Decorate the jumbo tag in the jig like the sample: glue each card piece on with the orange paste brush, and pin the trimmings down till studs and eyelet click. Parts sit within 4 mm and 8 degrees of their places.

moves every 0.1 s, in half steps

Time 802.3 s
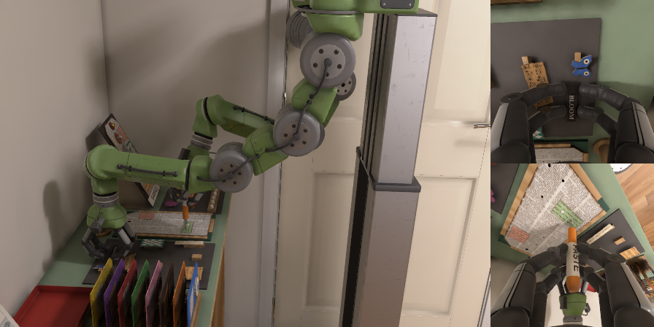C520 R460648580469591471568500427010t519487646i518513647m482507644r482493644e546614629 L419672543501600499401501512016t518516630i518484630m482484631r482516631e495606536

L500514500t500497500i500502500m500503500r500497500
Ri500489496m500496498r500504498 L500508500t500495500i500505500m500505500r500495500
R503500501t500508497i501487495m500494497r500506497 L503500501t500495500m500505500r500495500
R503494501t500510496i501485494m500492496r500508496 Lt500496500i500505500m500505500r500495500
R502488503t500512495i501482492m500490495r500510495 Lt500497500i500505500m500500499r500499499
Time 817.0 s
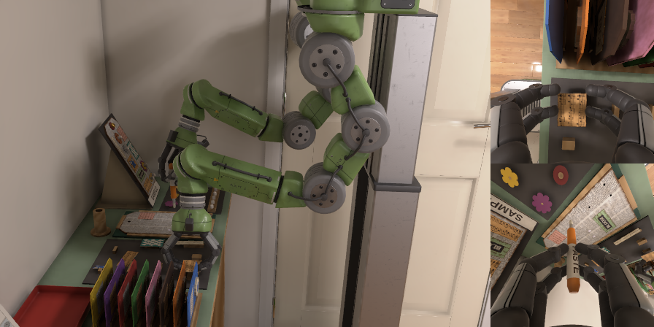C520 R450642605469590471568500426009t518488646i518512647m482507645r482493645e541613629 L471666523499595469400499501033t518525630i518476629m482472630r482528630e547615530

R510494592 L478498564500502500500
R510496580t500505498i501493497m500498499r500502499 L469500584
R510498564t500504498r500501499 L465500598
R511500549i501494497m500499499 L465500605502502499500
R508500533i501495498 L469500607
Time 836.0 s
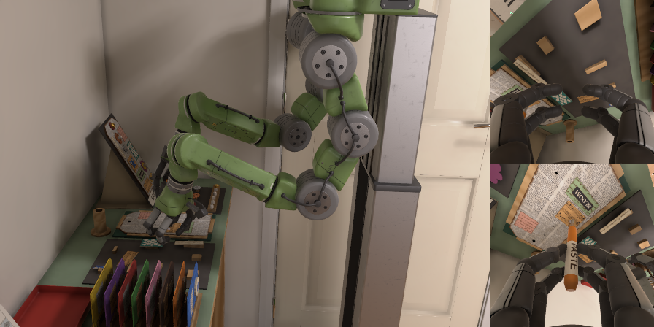C520 R449646581469591471567500426010t518487646i518513646m482506643r482495643e537614625 L452656544478596517438500421027t518522630i518478631m482478631r482522631e539619531

L420504483477566481500
R500498500 L419504485476566484500
L419506485474568488500
L420508487474566492500
L418518488477556497500
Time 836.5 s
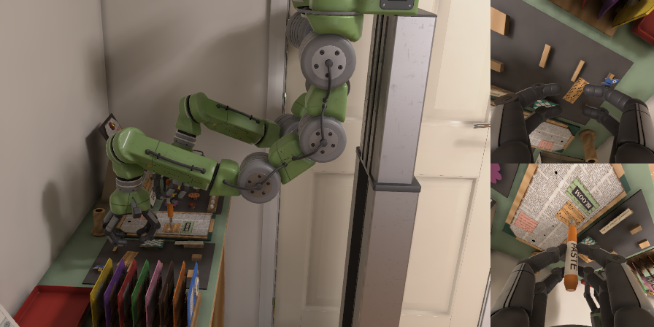C520 R449646581469591471567499426010t518487646i518513646m482506643r482495643e537614625 L431658539499600503405499469028t518522630i518478631m482478631r482522631e508609533

L419530490484546500500
L429538494489534502500
L442540497493524504500
L465538500497514507500
L484534500499508505500
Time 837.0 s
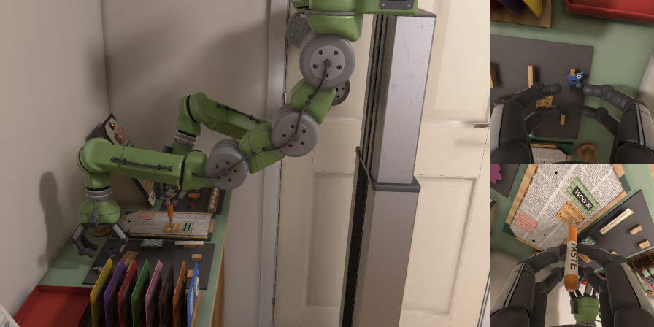C520 R449646581469591471567499426010t518487646i518513646m482506643r482495643e537614625 L415666537499600494400499496028t518522630i518478631m482478631r482522631e493603535

L497522499
hold
hold
hold
R504498500 L503500501495498503500
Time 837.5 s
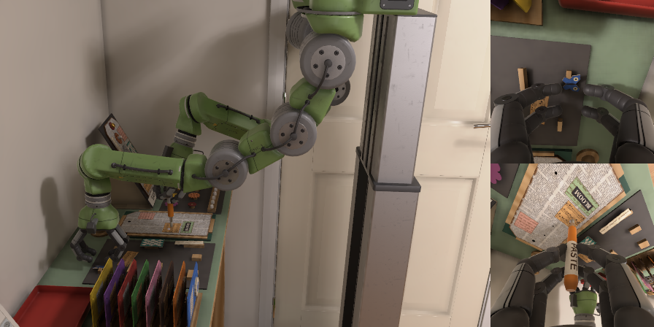C520 R449646581469591471567499426010t518487646i518513646m482506643r482495643e537614625 L414670537497600494400497499028t518522630i518478631m482478631r482522631e493604535

R509498499 L504500500492498502500
hold
R505500501 L503498501497500502500
L502498499
hold
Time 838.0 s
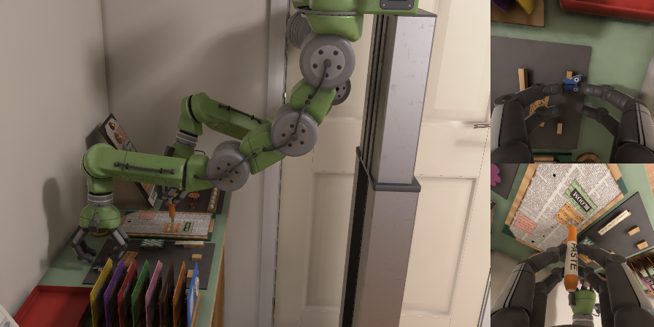C520 R450646581469590471567499426010t518487646i518513646m482506643r482495643e538614626 L414670537496599489400495498028t518522630i518478631m482478631r482522631e494605536

hold
hold
Rt500515493i500479490
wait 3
R503506501 L502506503504500500500
R503512501 L503514505508502502500
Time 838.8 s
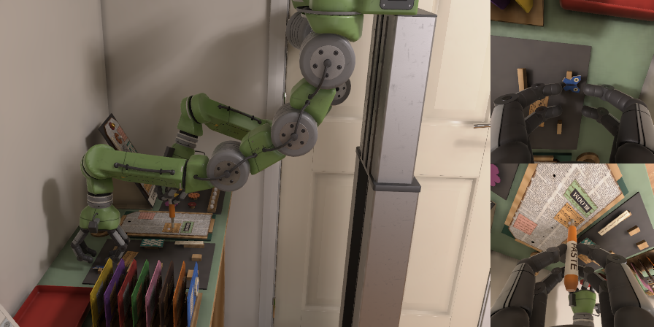C520 R450647581469591471567499426010t518487646i518513646m482506643r482495643e538614626 L414671537496600491400496498028t518522630i518478631m482478631r482522631e494605536

R501510502 L504518502
R500502500501500502500 L504514500503500501500t500497501i500503500m500503500r500497500
L503508501t500495501i500505500m500506500r500495500
Lt500495500i500505500r500495500
R503494501 L502500503t500499500i500502500m500506500r500494500
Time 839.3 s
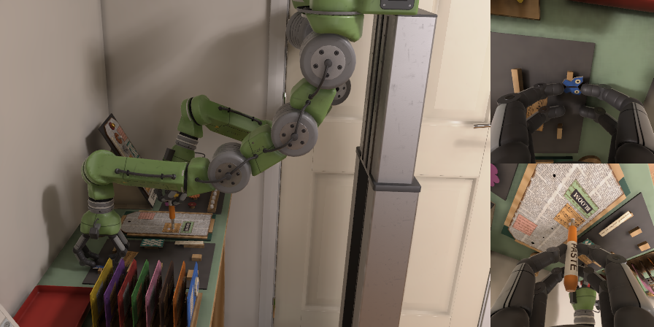C520 R450648581469590471567500426010t518487646i518513646m482506643r482495643e538614626 L414674538495600493400495498022t518519631i518481631m482482631r482518631e494606535

R501488502 Lt500500498i500503498m500502498r500498498
R493488511 Lt500498497i500506496m500504497r500496497
R489494521 Li500506497
R493504516 L500498500t500495499i500507498m500503499r500497499
R500510507 Li500506498
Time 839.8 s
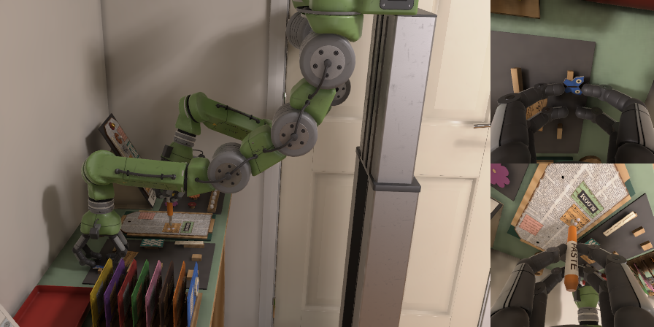C520 R448647584469590471567500426010t518487646i518513646m482506643r482495643e537614626 L414674538495600493400495498022t518519631i518481631m482487628r482513628e494606535

hold
R503502501 Lt500496498i500507497
hold
Lt500497499i500505498m500499501r500501501
R500492500 Lt500498499m500498501r500502501
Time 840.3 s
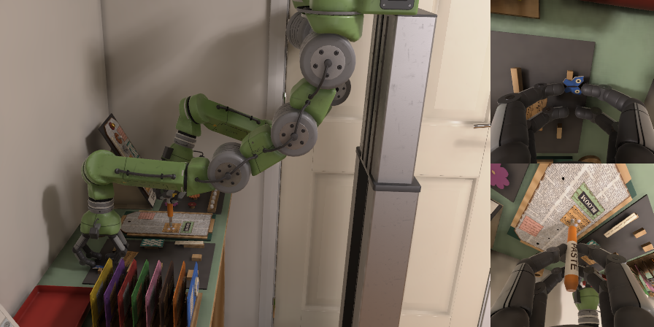C520 R448648584469590471567500426010t518487646i518513646m482506643r482495643e538614626 L414674538495600493400495498022t518519631i518481631m482488629r482513629e494606535

R500484504
R494480522
R493482539
R493490532
R499496514
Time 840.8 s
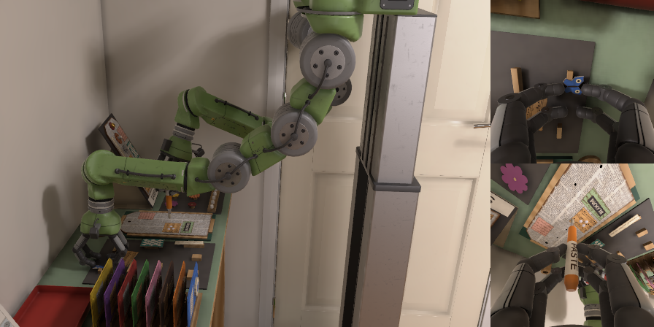C520 R447644590468590471567500426010t518487646i518513646m482506643r482495643e537613626 L414674538495600493400495498022t518519631i518482631m482486629r482514629e494606535

R501498502
hold
R503498501 L502498499
R506494515 L503488501
R510488532 L503478501
R515490552 L505472504
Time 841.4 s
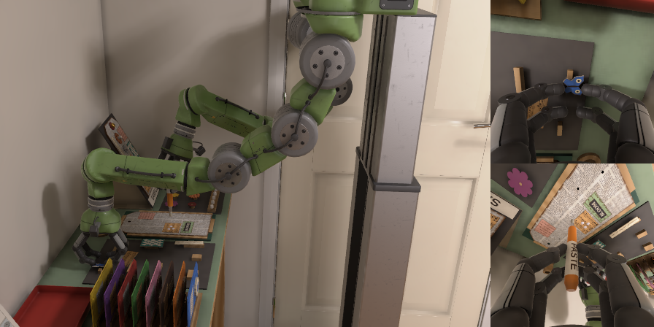C520 R447643593468590471567500426010t518487646i518513646m482506643r482495643e538613627 L414672538495600493400495498022t518520631i518482631m482486629r482514629e494606535

R516494562 L512476512502502499500
R517496564 L523482531506502499500
R515494556 L537490550511502498500
R511496542 L553494569515502498500
R508498530 L565496582520502498500
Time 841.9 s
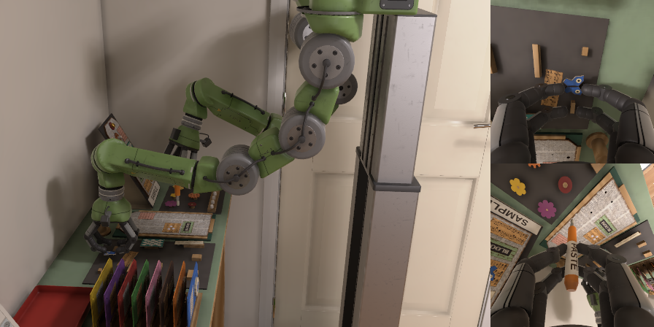C520 R451642607468590471568500426010t518487646i518513646m482506643r482495643e543613629 L421668548496600500400496499022t518520631i518482631m482486629r482514629e501608537

R508498516 L570496591520504498500
L570496593521504497500t500497498i500505498m500501500r500499500
L569498592520504495500t500496498m500501499
L566498591520504495500t500494498i500508497m500503499r500497499
L566498587521504497500m500503499r500497499
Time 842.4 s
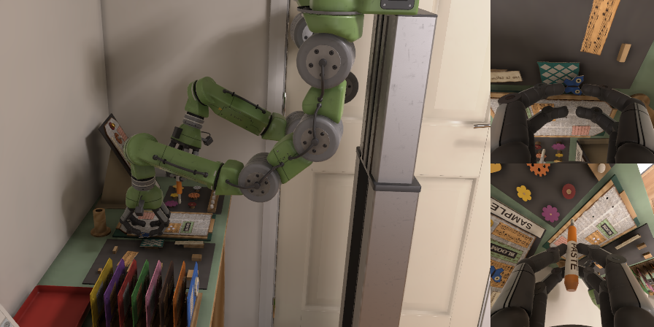C520 R452642609468590471567500426010t518487646i518513646m482506643r482495643e544613629 L439668572498599517400498502022t518519631i518482631m482487629r482513629e513614539

L563496581520502498500
L555498569517502497500
R502498499 L543500556514502496500
L529510536510502497500
L517516520506502499500t500495497i500508497m500499500r500501500
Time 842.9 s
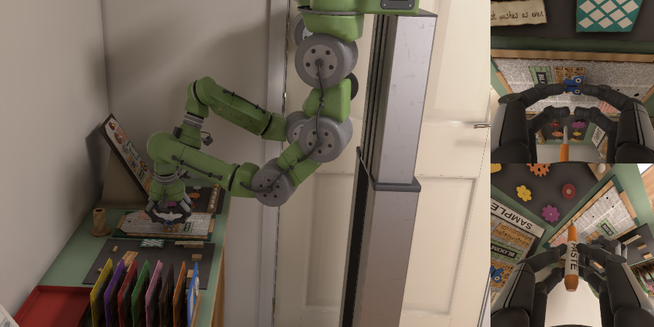C520 R452642609468590471567500426010t518487646i518513646m482506643r482495643e544613629 L451668588501596529400500504022t518519632i518482631m482490628r482511628e521617540

L507512508t500496498i500506498m500498501r500502501
L504504502
hold
hold
hold
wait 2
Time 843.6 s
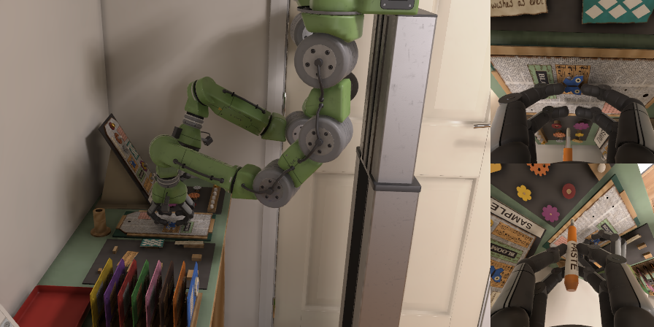C520 R452642609468590471567500426010t518487646i518513646m482506643r482495643e544613629 L452670590501595530400500505022t518519632i518481632m482488629r482512629e522617540

L500502500500498500500
L500506500t500497499i500505498
L503506501t500499499i500502499
Lt500501500i500499500
Lt500502500i500498500m500498500r500502500
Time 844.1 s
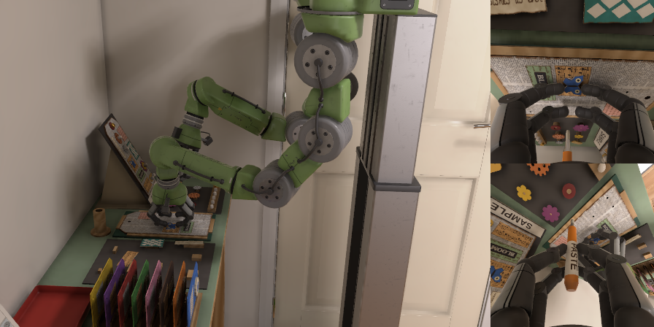C520 R452642609468590471567500426010t518487646i518513646m482506643r482495643e544613629 L452671590501595530400500504022t518519631i518481632m482488629r482512629e522617540

Lt500503500i500497500m500497500r500503500
Lt500505500i500494500m500491501r500509501
Ri500479491 Lt500505499i500494499m500489501r500510501
Lt500503499i500497499
hold
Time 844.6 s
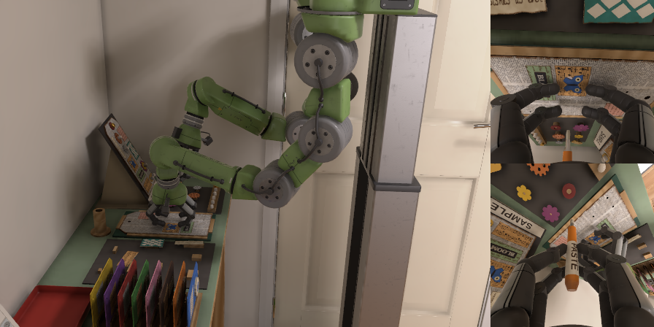C520 R452642609468590471567500426010t518487646i518513646m482506643r482495643e544613629 L452671590501595530400500504034t518525631i518475631m482477630r482523630e522617540

Lr500502501
hold
L502496499r500501500
L502486499
L502474496500496500500t500496500i500503500m500502501r500497500
L506474487500476500500t500494500i500505500m500504501r500495500
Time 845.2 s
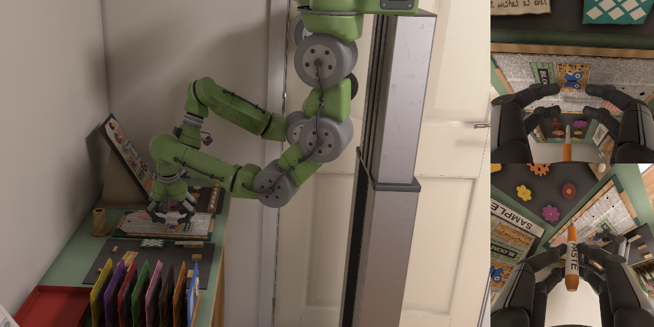C520 R452642609469590471567500426010t518487646i518513646m482506643r482495643e544613629 L452667589500595531400500501031t518523631i518477631m482476631r482523631e522617540

R500498496 L512482474500456500500i500505500m500505500r500495500
R491500477 L518490464500440500500t500497500i500504500m500505500r500496500
R479502457 L519496461500432500500t500498500
R471504436 L520502460500428500500t500501500i500503499m500503499r500497499
R465504421 L520502460500428500500t500501500i500501500m500501500r500499500
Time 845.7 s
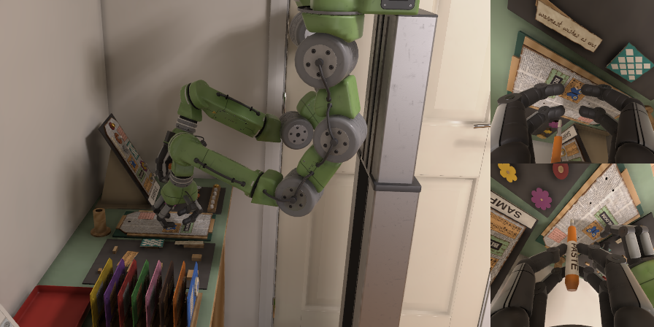C520 R448643601469591471567500426010t518487646i518513646m482506643r482495643e539613628 L455666581485595527412500453022t518519631i518482631m482482631r482518630e534620534

R461504411 L520500460500428500500t500500499i500502499m500502499r500498499
R460502410 L520500460500428500500t500497499i500505498m500505498r500495498
R464500419 L519500461500426500500t500498500i500499500m500499500r500501500
R472500433 L519498461500426500500i500498501m500498501r500502501
R481508456 L519496461500426500500
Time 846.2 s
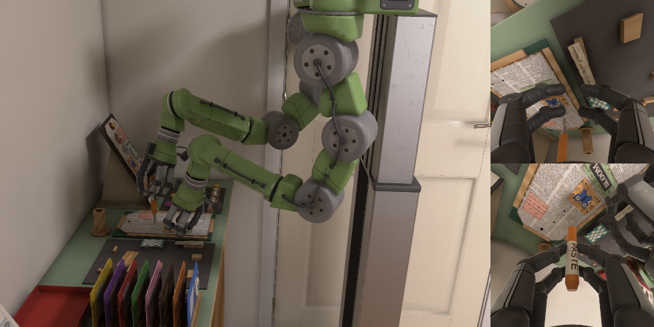C520 R438644581469591472567500426010t518487646i518513646m482506643r482495643e527611622 L459666570472595513459500409019t518518630i518483630m482483630r482517630e545621530

R489518474 L520498463500430500500
R497514490 L517508469500440500500
R501504497 L511514479500456500500
L507510489500474500500
hold
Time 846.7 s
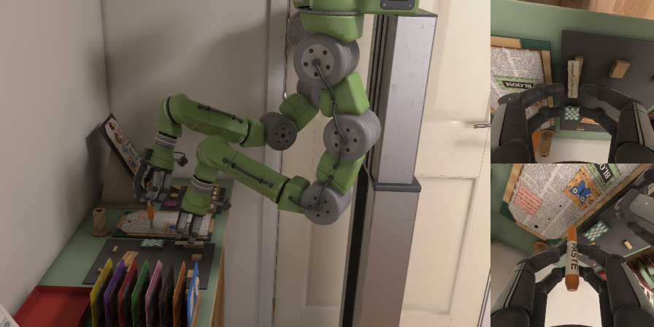C520 R436646577469591471567500426010t518487646i518513646m482506643r482495643e525611621 L462667563469595499505501400020t518518630i518482631m482482631r482518630e549621528

L502500499
hold
hold
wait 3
R503508501 L501506502
R504514500 L501512502
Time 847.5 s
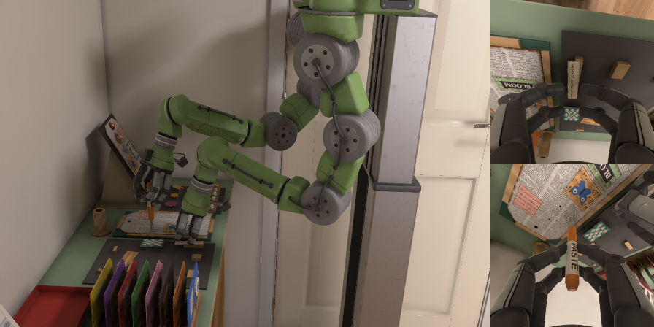C520 R436647577468590471567500426010t518487646i518513646m482506643r482495643e525611621 L462668563469595499504501400020t518518630i518482631m482482631r482518630e549621528

R503512501 L503516501499502498500
R503504501 L502516499t500497500i500503500m500503500r500497500
L500510500t500495500i500505500m500505500r500495500
R503502501 Li500505500m500505500
R503498501 L500500500t500501500i500505500m500505500r500495500
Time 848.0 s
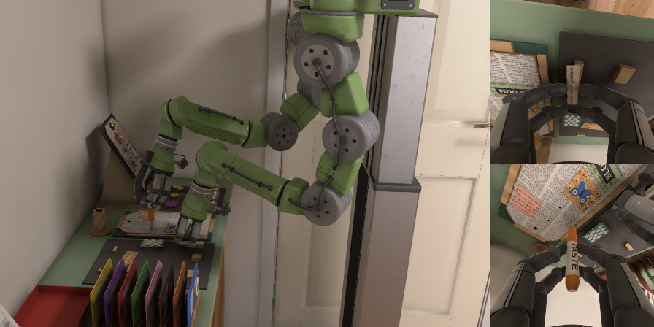C520 R436648577468590471567500426010t518487645i518513646m482506643r482495643e526612621 L462671563470595499503500400013t518515631i518486631m482487631r482513630e549622528

R498492501 Lt500500499i500501499m500501499r500499499
R484490500 Lt500498498i500504497m500503498r500497498
R468492501 Lt500497498m500503497
R459496501 Lt500496498i500505498m500504498r500496498
R460498503 Lr500497499
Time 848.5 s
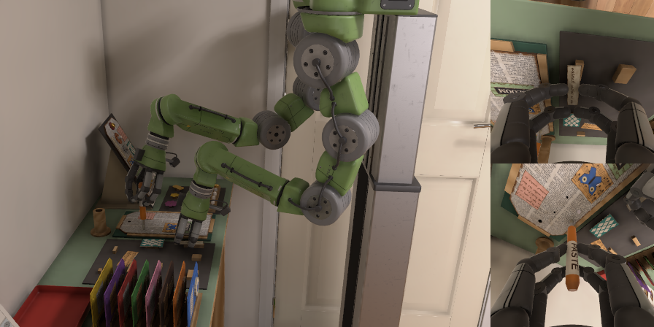C520 R429647577469591471567500426010t518487645i518513646m482506643r482495643e521610620 L462671563470595499503500400013t518515630i518487630m482491628r482509628e549622528

R475504501
R493508500
R503506501
hold
hold
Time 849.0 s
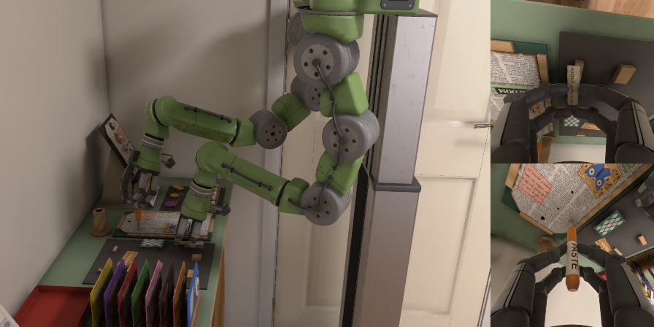C520 R427648577468590471567500426010t518487645i518513646m482506643r482495643e518610619 L462671563470595499503500400012t518515630i518487631m482492628r482508628e549622528

R503500501
R502492499
R502484503
R497480523
R494480541
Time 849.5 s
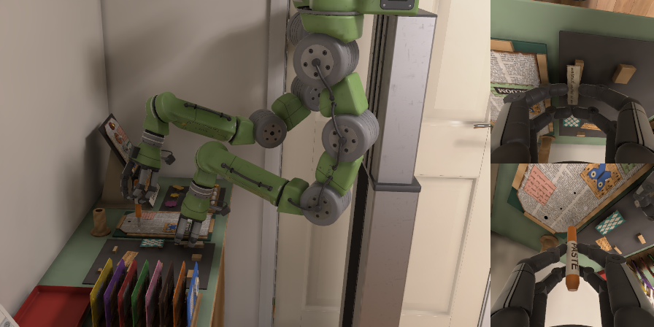C520 R427646580468590471567500426010t518487645i518513646m482506643r482495643e518609620 L462671563470595499503500400012t518515630i518487631m482492628r482508628e549622528

R497488534
R501496513
hold
hold
R508492521 L503488501
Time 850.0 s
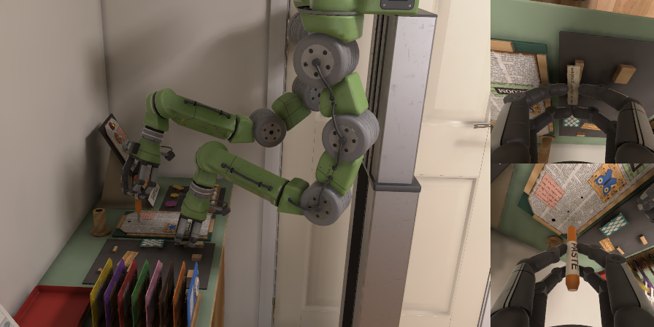C520 R426645583468590471567500426010t518487645i518513646m482506643r482495643e518609621 L462671563470595499503500400012t518515630i518487631m482492628r482508628e549622528

R514486547 L501478502
R523484577 L498474504
R528490597 L491478508
R528492597e527510526 L473486516500502500500
R524494583e521508520 L453492526498504501500
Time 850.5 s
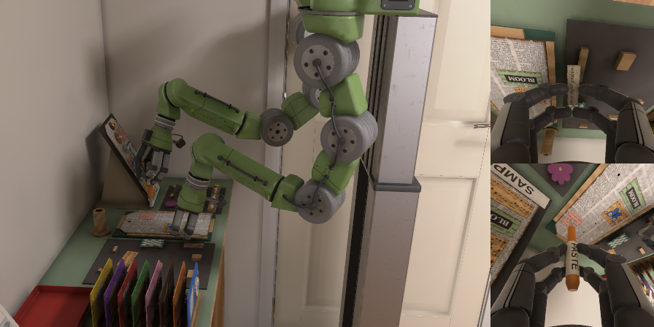C520 R432642602468590471567500426010t518487645i518513646m482506643r482495643e524610627 L460666565470595499503500400012t518515630i518487631m482492628r482508628e545621529

R517496564e515504514 L431496537498504501500
R514498547e509502511 L417498545500506500500e454496525
R509498527 L414500547501506502500e418486542
L419500544500506500500e421484540
L431502537500506500500t500496499i500506496
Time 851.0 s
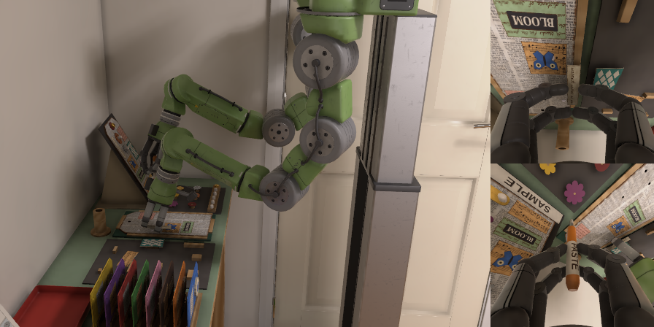C520 R435641613468590471567500426010t518487645i518513646m482506643r482495643e527611630 L440667575470595500498499400012t518515630i518487631m482492628r482508628e526619540

L446506527
L466512518
L483516510501502502500
L493512504
hold
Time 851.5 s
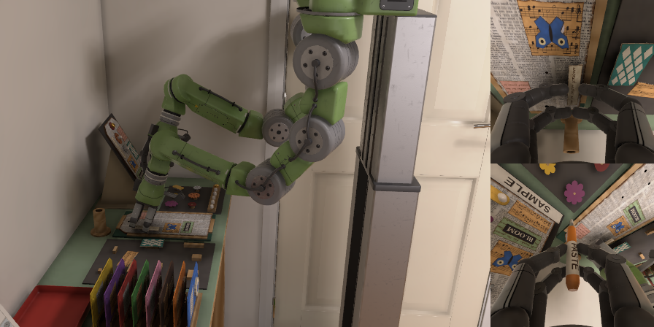C520 R435641613468590471567500426010t518487645i518513646m482506643r482495643e527611629 L431670580470595501496499400012t518515632i518487630m482492628r482508628e518617544

Li500505498
hold
hold
hold
hold
L504502500500496500500
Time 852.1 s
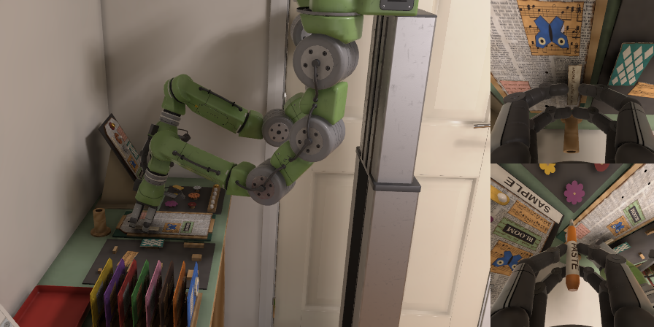C520 R435641613469590471567500426010t518487645i518513646m482506643r482495643e527611629 L431670580469595501496500400012t518515631i518487630m482492628r482508628e518617544

L504506500500494500500t500497498i500504498
L503506501t500499499i500501499
L501504502500498500500t500501500i500499500m500499500r500501500
Lt500502500m500498500r500502500
L502500499t500503500i500497500m500497500r500503500
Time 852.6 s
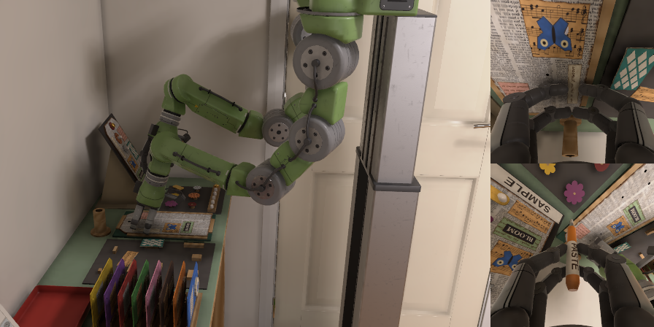C520 R435641613468590471567500426010t518487645i518513646m482506643r482495643e527611629 L431671580469595500499500400013t518516631i518487630m482491628r482509628e518618544

Lt500506499i500493500m500491501r500509501
Lt500504499m500490502r500510502
Lm500492502
Li500498501m500495502
Lr500502501
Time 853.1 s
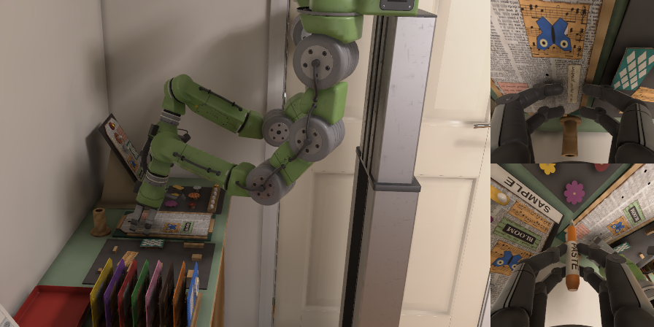C520 R435641613468590471567500426010t518487645i518513646m482506643r482495643e527611629 L431671580469595500499500400025t518521630i518480630m482481630r482519630e518618544

hold
R503500498e502490499 L502496499r500501501e502486499
R515502486 L502486499
R529504471 L502476496t500502500i500498500m500497500r500503500
R543508456 L508476486t500507500i500492500m500492500r500509500
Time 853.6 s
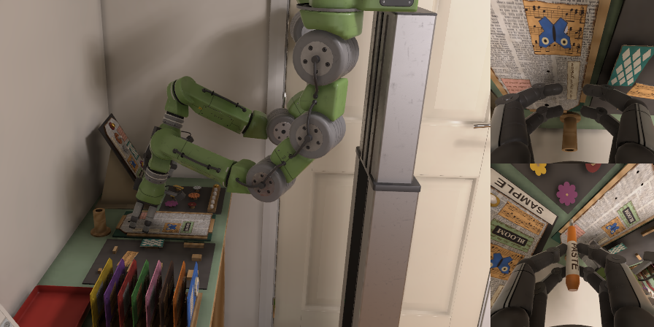C520 R438642609468590471567500426010t518487645i518513646m482506643r482495643e530611629 L431668580469595500499500400028t518522630i518478631m482478631r482521631e518616544

R548504448 L511478475t500507500m500492500r500508500
R546506449 L518486456
R538508459 L523492444
R528514472 L524496439
R517518485 L521498446500500500500
